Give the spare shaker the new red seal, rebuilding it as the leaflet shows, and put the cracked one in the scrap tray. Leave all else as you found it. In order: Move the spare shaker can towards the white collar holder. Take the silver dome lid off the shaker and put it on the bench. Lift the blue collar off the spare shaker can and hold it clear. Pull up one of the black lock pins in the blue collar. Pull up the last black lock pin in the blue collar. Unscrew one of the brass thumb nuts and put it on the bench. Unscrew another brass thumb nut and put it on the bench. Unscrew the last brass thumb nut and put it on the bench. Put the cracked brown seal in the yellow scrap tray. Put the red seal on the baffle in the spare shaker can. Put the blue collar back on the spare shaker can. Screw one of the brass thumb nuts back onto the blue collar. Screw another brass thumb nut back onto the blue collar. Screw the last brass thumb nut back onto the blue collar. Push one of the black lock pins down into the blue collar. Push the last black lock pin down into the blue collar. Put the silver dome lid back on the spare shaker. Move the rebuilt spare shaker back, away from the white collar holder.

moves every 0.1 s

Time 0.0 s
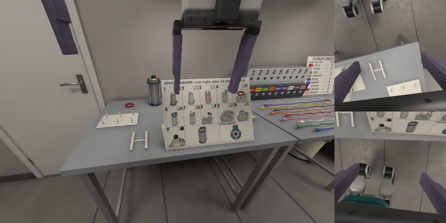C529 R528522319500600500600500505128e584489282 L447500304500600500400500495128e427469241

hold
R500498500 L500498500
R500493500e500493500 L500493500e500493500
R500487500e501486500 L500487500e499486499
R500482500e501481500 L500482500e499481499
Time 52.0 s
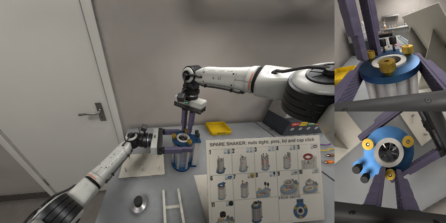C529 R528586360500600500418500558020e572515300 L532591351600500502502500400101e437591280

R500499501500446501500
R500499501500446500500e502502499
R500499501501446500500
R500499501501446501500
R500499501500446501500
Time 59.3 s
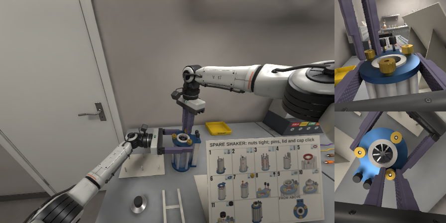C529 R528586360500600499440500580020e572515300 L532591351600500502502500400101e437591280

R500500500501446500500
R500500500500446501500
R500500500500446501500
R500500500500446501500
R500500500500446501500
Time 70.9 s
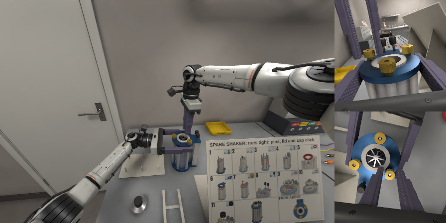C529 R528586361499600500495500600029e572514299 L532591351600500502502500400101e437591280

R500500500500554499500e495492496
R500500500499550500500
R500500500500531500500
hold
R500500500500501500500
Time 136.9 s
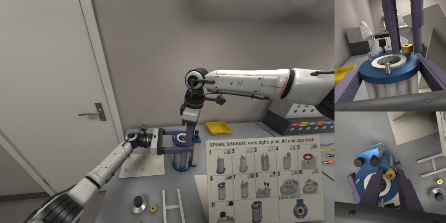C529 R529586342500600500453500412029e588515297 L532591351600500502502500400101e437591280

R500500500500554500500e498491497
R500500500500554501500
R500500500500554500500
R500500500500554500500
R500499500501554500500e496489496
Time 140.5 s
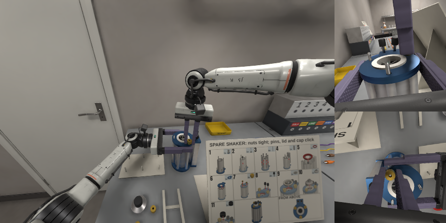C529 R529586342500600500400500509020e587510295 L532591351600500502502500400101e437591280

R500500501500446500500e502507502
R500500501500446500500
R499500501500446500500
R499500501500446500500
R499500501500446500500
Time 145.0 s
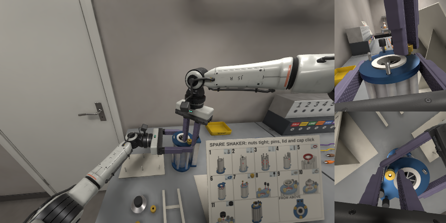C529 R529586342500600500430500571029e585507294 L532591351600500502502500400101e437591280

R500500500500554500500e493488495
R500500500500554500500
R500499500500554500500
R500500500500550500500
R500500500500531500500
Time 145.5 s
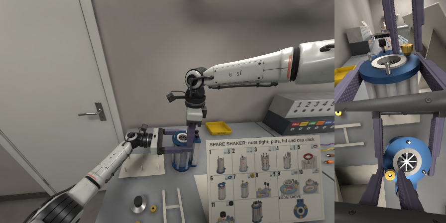C529 R529586342500600500519500598029e582501292 L532591351600500502502500400101e437590280

hold
hold
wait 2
R500500500500500500484
R500501500
hold
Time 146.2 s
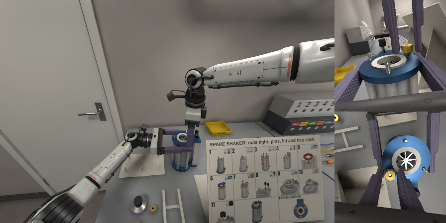C529 R529586342500600500523500597029e582501292 L532591351600500502502500400101e437590280

hold
R500500500
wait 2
R500500500500500500490
R500500500500488500500
R500500500500465500500
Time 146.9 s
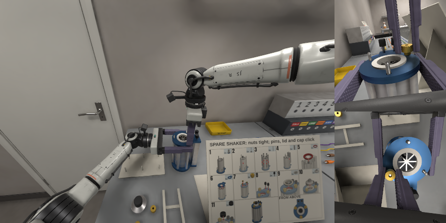C529 R529586342500600500508500600020e582501292 L532591351600500502502500400101e437590280

R500500500500450500500
R500500500500447500500
R500500500500446500500
R500500500500446500500e504507503
R500500501500446500500
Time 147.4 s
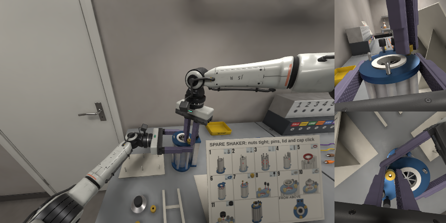C529 R529586342500600500418500558020e585507294 L532591351600500502502500400101e437591280

R500500501500446500500
R500500501500446500500
R500500501500446500500
R500500501500446500500
R499500501500446500500e502506502
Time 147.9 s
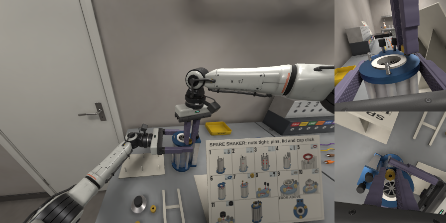C529 R529586342500600500409500458020e588513296 L532591351600500502502500400101e437591280

R499500501500446500500
R499500501500446500500
R499500501500446500500
R499500501500446500500
R499500500500446500500
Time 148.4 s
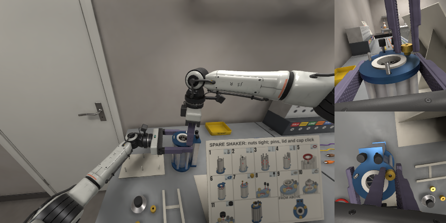C529 R529586342500600500490500401020e589517297 L532591351600500502502500400101e437591280

R499500500500446500500e501505501
R499499500500446500500
R499499500500446500500
R499499500500445500500
R499499500500445500500e501502500
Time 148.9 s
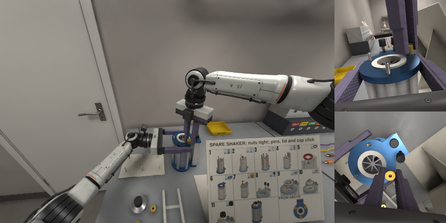C529 R529586342500600500581500442020e589520298 L532591351600500502502500400101e437591280

R499499500500446500500
R499499500500446500500
R499499500500446500500
R499499500500446500500
R500499500500458500514
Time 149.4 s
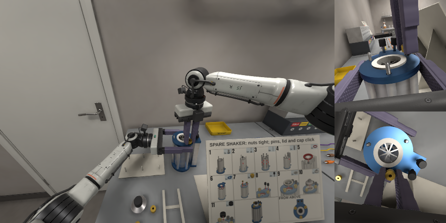C529 R529586342500600500592500538020e590523299 L532591351600500502502500400101e437591280

R500499500500481500509
R500499500500496500500
hold
hold
hold
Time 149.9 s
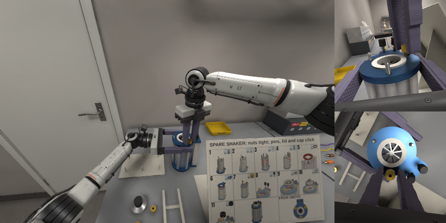C529 R529586342500600500588500547029e590524299 L532591351600500502502500400101e437591280

R500501500500512500500
R500501500500535500500e500493498
R500500500500550500500
R500500500500553500500
R500500500500554500500
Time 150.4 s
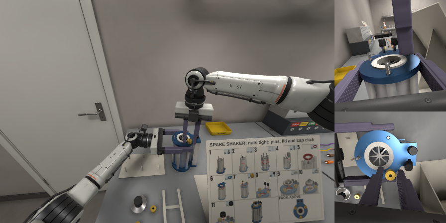C529 R529586342500600500596500472029e590521298 L532591351600500502502500400101e437591280

R500500500500554500500
R500500500500554501500
R500500500500554501500e500493498
R500500500500554500500
R500500500500554500500
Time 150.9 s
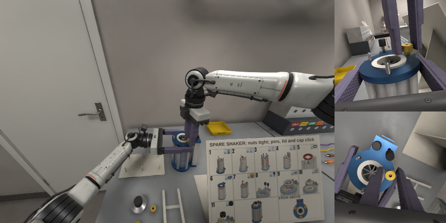C529 R529586342500600500524500403029e589518298 L532591351600500502502500400101e437591280

R499500500500554500500
R500500500500554500500
R500500500500554500500e499491497
R500500500500554500500
R500499500501554500500
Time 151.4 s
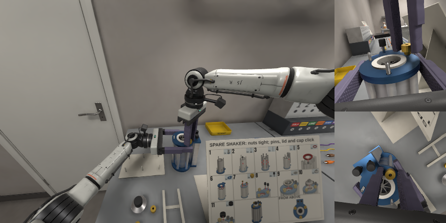C529 R529586342500600500428500430029e588514297 L532591351600500502502500400101e437591280

R500500500500554500500
R500500500500554501500e498491497
R500500500500554500500
R500499500500554500500
R500500500500554500500
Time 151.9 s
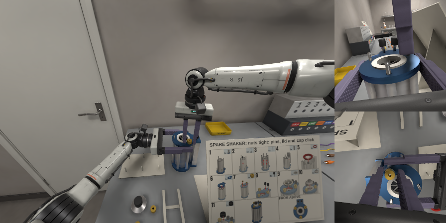C529 R529586342500600500404500527029e587510295 L532591351600500502502500400101e437591280

R500500500500554500500
R500500500500554500500e494488496
R500500500500554500500
R500500500500554500500
R500500500500554500500
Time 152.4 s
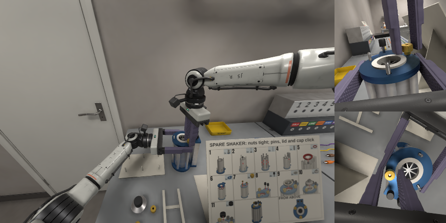C529 R529586342500600500475500597029e584504293 L532591351600500502502500400101e437591280

R500500500500554500500
R500500500500541500500
R500500499500519500500
hold
hold
hold
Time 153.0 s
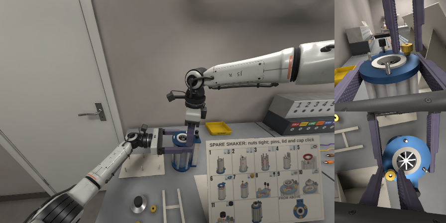C529 R529586342500600501523500597029e582501292 L532591351600500502502500400101e437591280

R500500501500500500484
hold
hold
hold
hold
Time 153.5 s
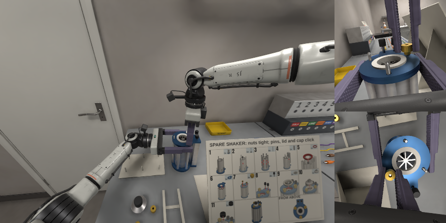C529 R529586342500600500523500597020e582502292 L532591351600500502502500400101e437591280

hold
hold
R501500501500500500490
R501500501500488500500
R501500500500465500500
R501500501500450500500
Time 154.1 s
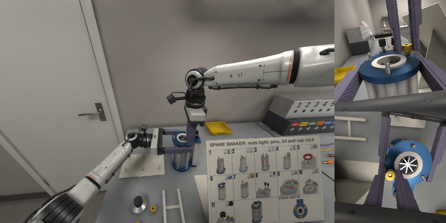C529 R529586342500600500488500599020e583503292 L532591351600500502502500400101e437591280

R500500501500447500500e504508503
R500500501500446500500
R500500501500446500500
R500500501500446500500
R500500501500446500500
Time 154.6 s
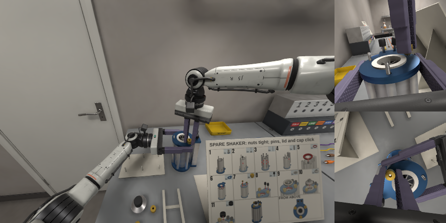C529 R529586342500600500408500540020e586508295 L532591351600500502502500400101e437591280

R500500501501446500500
R500500502501446500500
R500500502500446500500e501506502
R500500502500446500500
R499500501501446500500
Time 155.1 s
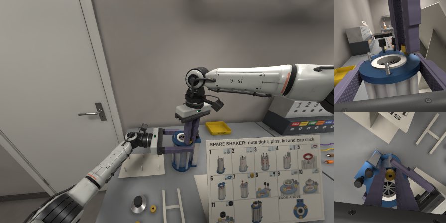C529 R529585342500600500419500441020e588513296 L532591351600500502502500400101e437591280

R499500501501446500500
R499500501500446500500
R499500501500446500500
R499500501501445500500e501503501
R499500501500445500500
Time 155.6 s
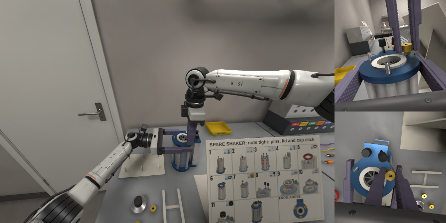C529 R529585342500600500511500401020e589517297 L532591351600500502502500400101e437591280

R499500501500446500500
R499500501500446500500
R499500500500446500500
R499500500500446500500
R499500500500446500500
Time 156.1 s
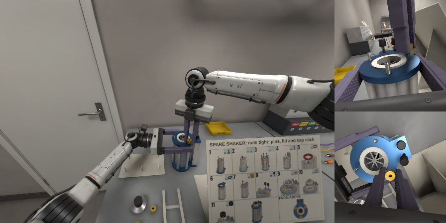C529 R529585342500600500591500459020e589521298 L532591351600500502502500400101e437591280

R499500500500446500500e501502500
R499500500500446500500
R500500500500445500500
R500500500500458500515
R500500500500481500509
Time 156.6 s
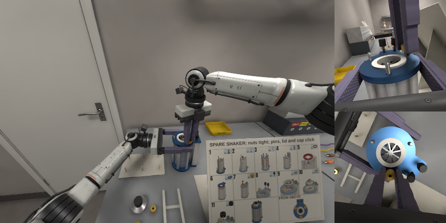C529 R529585342500600500589500546020e590523299 L532591351600500502502500400101e437591280

hold
hold
R500500500500512500500
R500500500500534500500
R500500500500550500500
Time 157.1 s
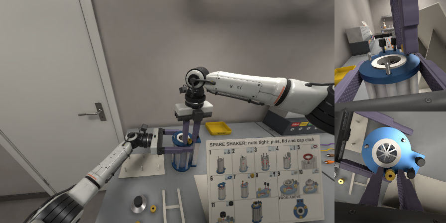C529 R529585342500600500599500514029e590523299 L532591351600500502502500400101e437591280

R500500500500554500500e499492498
R500500500500554500500
R500499500500554500500
R500500500500554501500
R500500500500554501500
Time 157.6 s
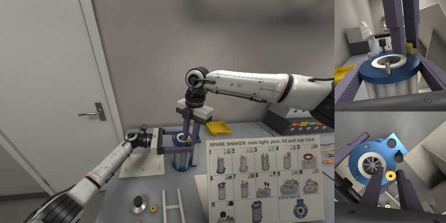C529 R529585342500600500562500421029e589520298 L532591351600500502502500400101e437590280

R500500500500554500500e499492498
R499500500500554500500
R500500500500554500500
R500500500500554500500
R500500500500554500500
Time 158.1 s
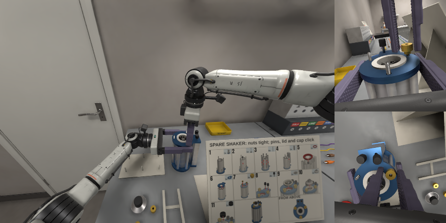C529 R529586342500600500463500407029e589517297 L532591351600500502502500400101e437591280

R500500500500554500500e497490497
R500499500500554500500
R500499500500554500500
R500500500501554500500
R500500500501554500500
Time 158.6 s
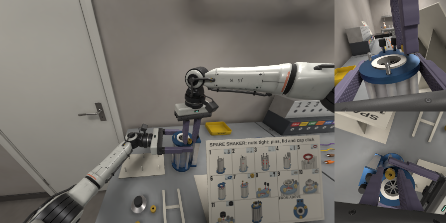C529 R529585342500600500401500485029e587512296 L532591351600500502502500400101e437591280

R500500500500554500500
R500500500500554501500e496490497
R500500500500554500500
R500500500500554500500
R500500500500554500500
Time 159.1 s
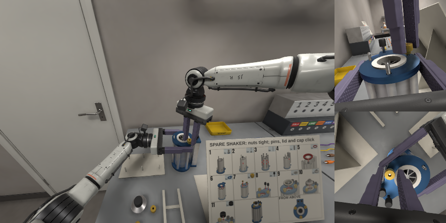C529 R529585343500600500438500578029e585507294 L532591351600500502502500400101e437591280

R500500500500554500500
R500500500500554500500e493488495
R500500500500554500500
R500500499500541500500
R500500500500519500500
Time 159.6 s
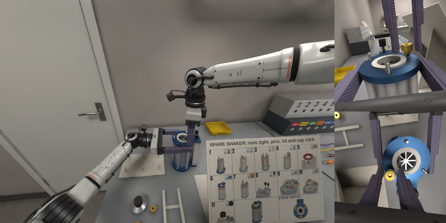C529 R529585342500600500522500598029e582502292 L532591351600500502502500400101e437591280

hold
hold
hold
R500500499500500500484
hold
hold
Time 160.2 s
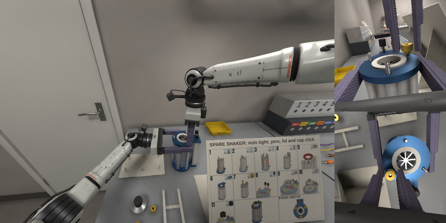C529 R529585342500600500523500597021e582501292 L532591351600500502502500400101e437591280

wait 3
R500500500500500500490
hold
R500500500500488500500
R500500500500465500500
R500500500500450500500
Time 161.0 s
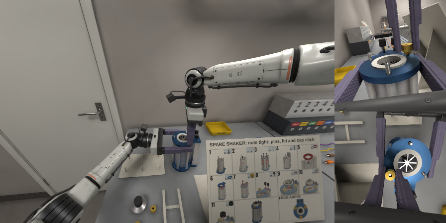C529 R529585342500600500498500600020e583503292 L532591351600500502502500400101e437591280

R500500500500447500500
R500500500500446500500
R500500500500446500500
R500500500500446500500e503507503
R500500500500446500500
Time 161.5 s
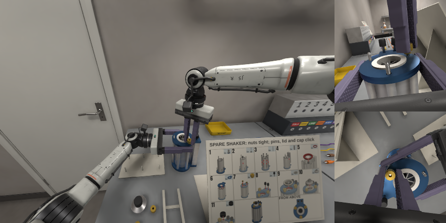C529 R529585342500600500413500549020e586508294 L532591351600500502502500400101e437591280

R500500500500446500500
R500500501500446500500
R500500501500446500500
R499500501500446500500
R499500500500446500500e501505502
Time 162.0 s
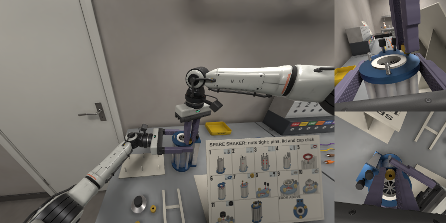C529 R529585342500600500414500449020e588514296 L532591351600500502502500400101e437591280

R499500500500446500500
R499500500500446500500
R499500500500446500500
R499500500500446500500
R499500500500446500500
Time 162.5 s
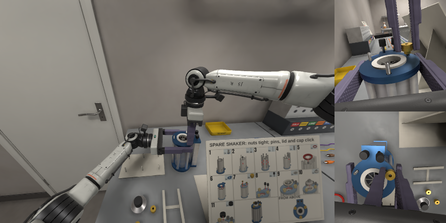C529 R529585342500600500500500400020e589518297 L532591351600500502502500400101e437591280

R499500500500446500500e501503500
R499500500500446500500
R499500500500445500500
R499500500500446500500
R499500500500446500500
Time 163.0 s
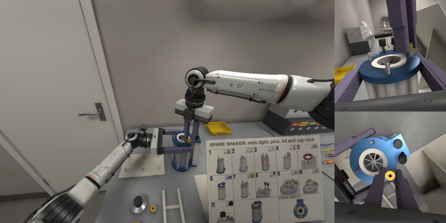C529 R529585342500600500587500450020e589521298 L532591351600500502502500400101e437591280

R500500500500446500500
R500500500500446500500e502503500
R500500500500446500500
R500498500500458500500
R500496500500481500500
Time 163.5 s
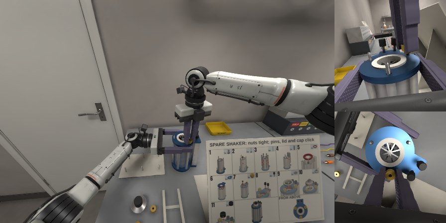C529 R529585342500600500590500543020e590523299 L532591351600500502502500400101e437591280

R500496500500496500500
R500497499
hold
R500500500
hold
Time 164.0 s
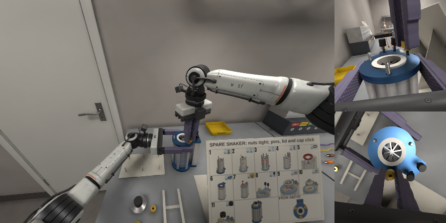C529 R529584342500600500588500547020e590523299 L532591351600500502502500400101e437591280

R499498499
R498494497
R493491489500501500500
R484490477499503500500
R477495467499506500500
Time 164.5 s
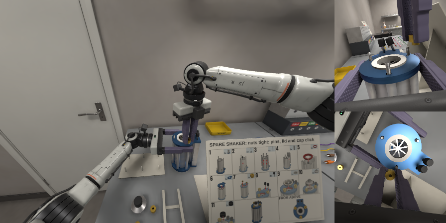C529 R525581337500600500590500544020e589521298 L532591351600500502502500400101e437591280

R471505458499508500500e494494500
R468516454499508500500e490497502
R469524455499508500500
R471531457499508501500
R473537460500509501500
